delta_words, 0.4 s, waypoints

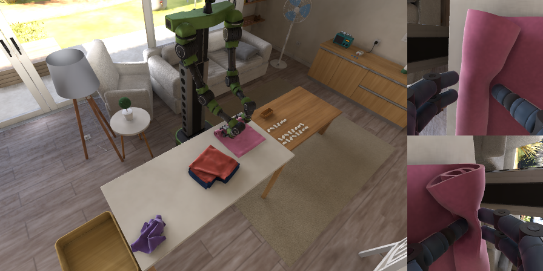R 226 1314 1240, -53 47 71, -28 -88 38, 10, tips 0 -16 145, 12 10 147, -12 11 147. L 370 1305 1345, -37 81 46, 50 59 -63, 37, tips 0 27 146, 12 -27 147, -12 -27 147. Base. Camera 2140, 4 75 66, 100 -5 0

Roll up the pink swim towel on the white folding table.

R right 0 tipaway 0 close 10t500503499i500496499m500495498 L left 1 up 4 away 2 tipnear 6 tipright 5 open 18t500512500i500488500m500488500 B500500500
